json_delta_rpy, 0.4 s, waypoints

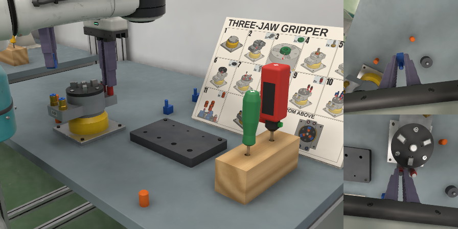R 397 82 126, -1 0 -100, -24 97 0, 10. L 302 298 148, 2 1 -100, 59 81 2, 17. Base. Camera 53 -853 414, 46 81 -37, 86 -50 -3

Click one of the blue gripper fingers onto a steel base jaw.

{"right": {"position": {"x": 0.1, "y": 0.1, "z": 1.8}, "grip": 0.15}, "left": {"position": {"x": -0.2, "y": 0.0, "z": 0.1}, "grip": 0.00}, "base": {"forward": -0.1, "left": 0.0, "turn_left": 0.0}}
